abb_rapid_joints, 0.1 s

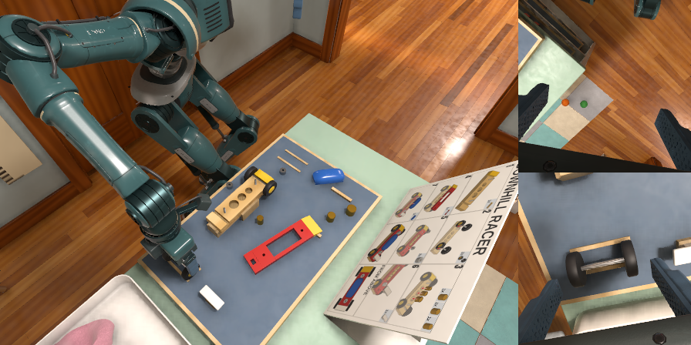R joints 32 122 -70 97 -62 57 -88, 195 -637 93, 0 0 -100, 86 -50 0, 91. L joints 110 10 -72 94 -68 109 -89, 352 -15 332, 0 0 -100, 0 100 0, 110. Torso joints 330. Base. Camera 420 -870 758, -12 58 -81, 98 20 0
T_ROB_R: MoveAbsJ [32.2,122.4,-70.1,97.1,-62.1,57.2,-88.1], vmax, fine, tool0;
T_ROB_R: g_MoveTo 91.4;
T_ROB_L: MoveAbsJ [109.7,10.4,-71.7,94.3,-67.8,109.1,-89.0], vmax, fine, tool0;
T_ROB_L: g_MoveTo 110.0;
Set_torso [330.0];
Set_base [0.0,0.0,0.0];

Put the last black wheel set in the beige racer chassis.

T_ROB_R: MoveAbsJ [32.1,121.7,-70.7,97.0,-62.5,56.2,-87.9], vmax, fine, tool0;
T_ROB_L: MoveAbsJ [109.7,10.3,-71.7,94.3,-67.8,109.1,-89.1], vmax, fine, tool0;
Set_base [-0.1,-0.1,0.0];
